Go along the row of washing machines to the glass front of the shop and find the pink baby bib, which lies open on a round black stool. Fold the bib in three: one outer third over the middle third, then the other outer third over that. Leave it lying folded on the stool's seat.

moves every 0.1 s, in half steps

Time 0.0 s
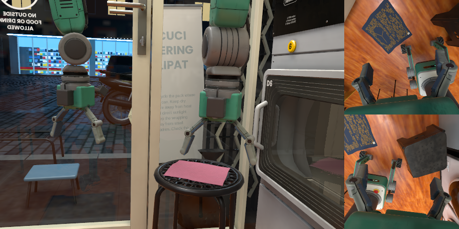C510 R524543383500600500593500463116e523406362 L442544416500600500593500463116e424408403

R499498498 L499498498
B503502501
B509507504
B518513509
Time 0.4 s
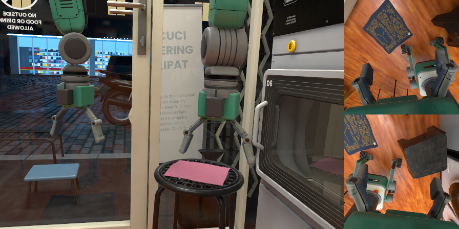C510 R523543386500600500593501464116e523406365 L441544418500600500593501464116e423408405

B528520513
R495496503 B536526516
B542531519
B547535522
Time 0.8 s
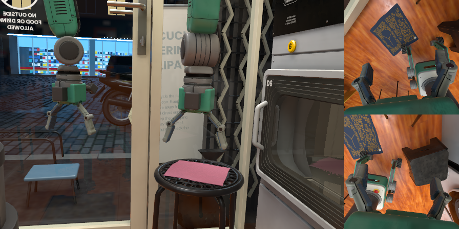C510 R512543410500600500595500469116e514406386 L429544438500600500595500469116e413408422

B550537523
B552538524
B553539525
B551537524
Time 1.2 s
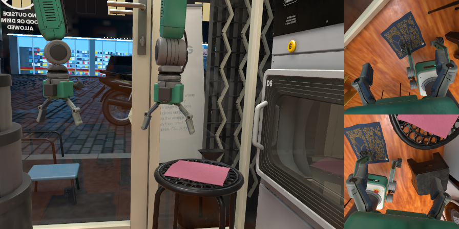C510 R496543443500600500597500476116e500406418 L410545464500600500597500476116e396408446

B547535522
B542531520
B537526517
B529521514
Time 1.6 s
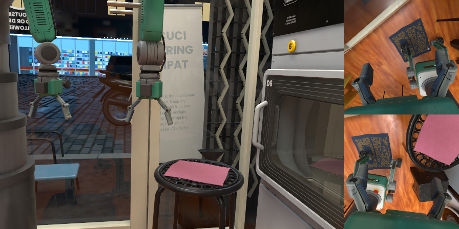C510 R482543465500600500598500481116e486406444 L396545482500600500598500481116e381408466

L503494497 B520515510
B511508505
hold
hold
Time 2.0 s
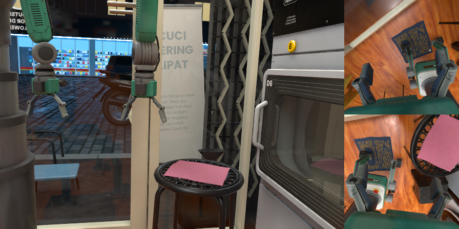C510 R478543472500600500599500483116e482406452 L391544488500600500599500483116e376408471

hold
hold
hold
hold
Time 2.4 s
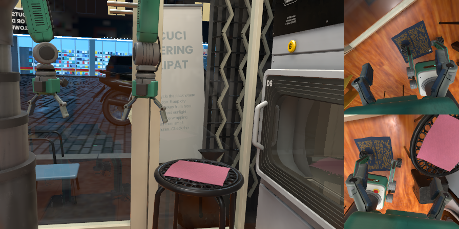C510 R478543472500600500599500483116e482406452 L392544488500600500599500483116e376408471

hold
hold
hold
R527516501500504500471
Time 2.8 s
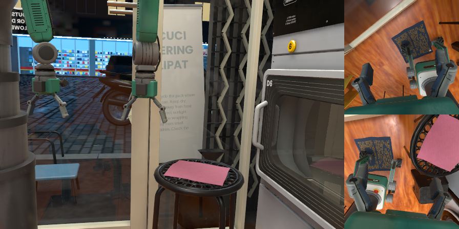C510 R478543472500600500599500483116e482406452 L391544488500600500599500483116e376408471

R555536505500510500460
R581556508500516500460
R596564508500518500460
R596564508502516499460
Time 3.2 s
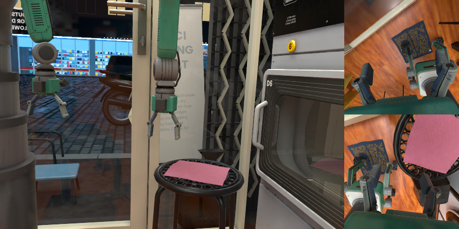C510 R497556474500600499596500472076e495417454 L391544488500600500599500483116e376408471

R585556507502514499460
R566544506502512499460
R549530505502510499460
R525514501502506499460
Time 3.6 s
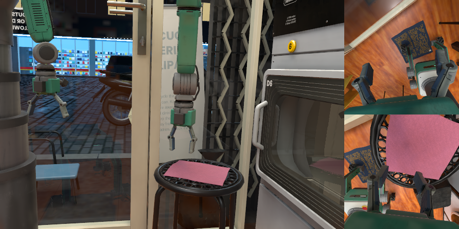C510 R510566476500600500593500463043e508428453 L392544488500600500599500483116e376408471

R506502500500502500469
R498496501
hold
hold
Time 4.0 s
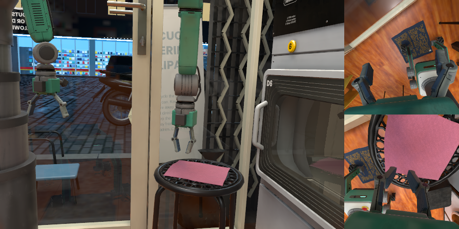C510 R511566476500600500593500463025e509429453 L392544488500600500599500483116e376408471

hold
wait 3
R495492497
hold
hold
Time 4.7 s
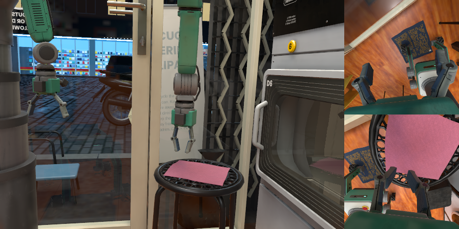C510 R510565476500600500593500463025e509429453 L392544488500600500599500483116e376408471

hold
R485512498
R470530498502498499500
R462544498
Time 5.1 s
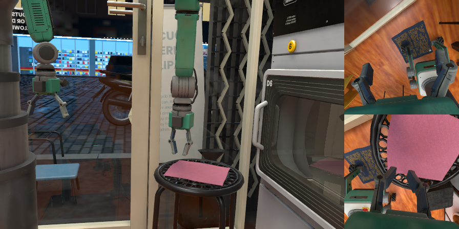C510 R507569476500600500593500464025e506432454 L392544488500600500599500483116e376408471

R463550500499498498500
R468550499499498498500
R479542498502498499500
R491530498
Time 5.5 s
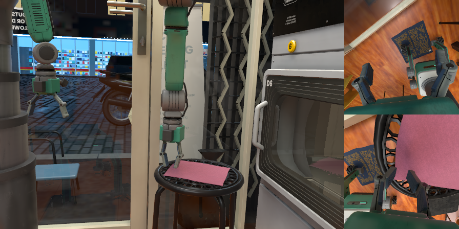C510 R501580476500600500594500465025e500443454 L392544488500600500599500483116e376408471

R496520499
R498508499500498500500
hold
hold
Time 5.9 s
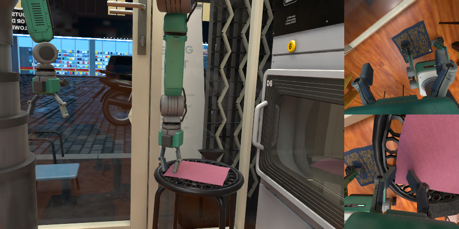C510 R500583476500600500594500466025e500447454 L392544488500600500599500483116e376408471

R500498500
R501498504
R502500506500502500500
R500502506
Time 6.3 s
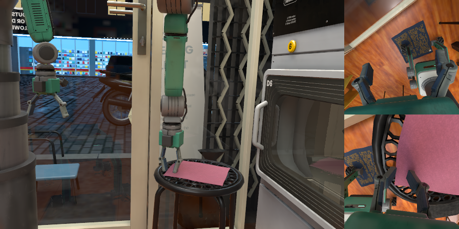C510 R501584477500600500594500465025e500447454 L392544488500600500599500483116e376408471

R499504502
R499496498
hold
hold
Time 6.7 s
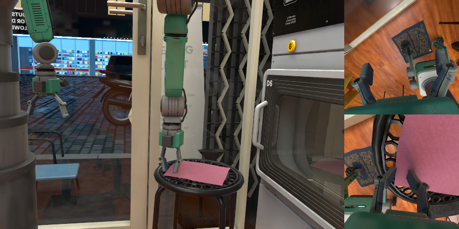C510 R501584477500600500594500465025e500448453 L392544488500600500599500483116e376408471

hold
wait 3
R498498501
R498500501
hold
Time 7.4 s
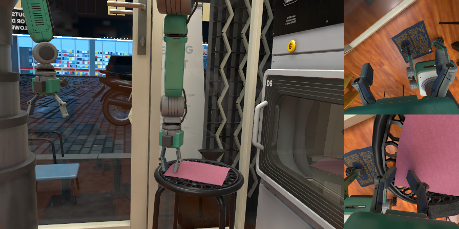C510 R500584477500600500594500465025e500448453 L392544488500600500599500483116e376408471

R499500498500500500494
hold
R499500498500500500490
R501502496500500500490
R503500495500500500492
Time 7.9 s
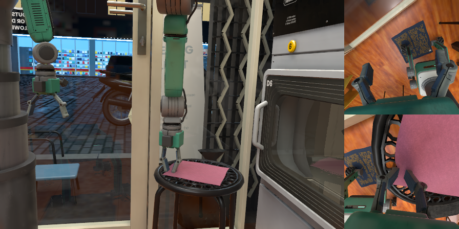C510 R501584477501600500594499465014e500448453 L392544488500600500599500483116e376408471

R505500495
R505500496500500500495
R507500496
R507502496
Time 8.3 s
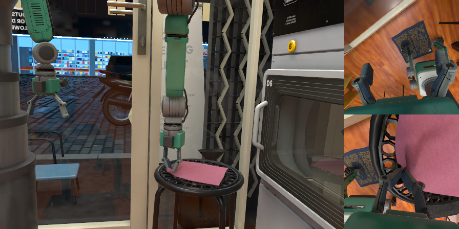C510 R502584477501600500594499465003e501448453 L391544488500600500599500483116e376408471

R505502496
R505500495
hold
hold
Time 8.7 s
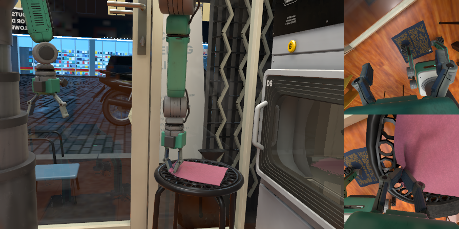C510 R503584476501600500594499465002e501448453 L391544488500600500599500483116e376408471

R499496498501500502500
R503490497506500515500
R505486496510500528500
R510482499512500536500
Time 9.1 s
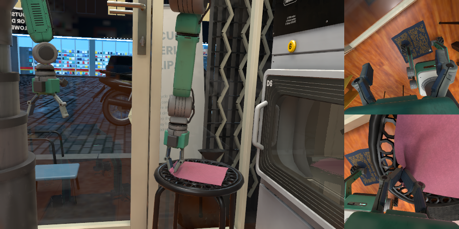C510 R503583476494600503593507465002e513447451 L391544488500600500599500483116e376408471

R512482499515498537500
R517482501514498535500
R521482502514500535500
R528482503514502535500
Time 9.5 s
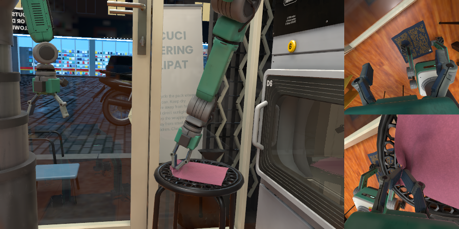C510 R506580476465593512587537468002e542454435 L392544488500600500599500483116e376408471

R535484500514500535500
R539484497513500532500
R540486493511502526500
R537488490510502520500
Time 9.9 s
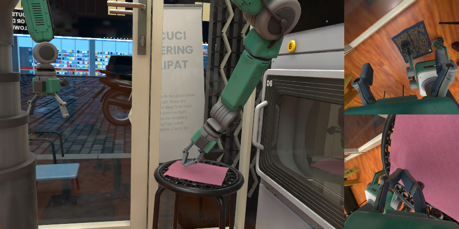C510 R514578476445581520576559472000e555465416 L392544488500600500599500483116e376408472

R535490486506500513500
R520492490
hold
hold
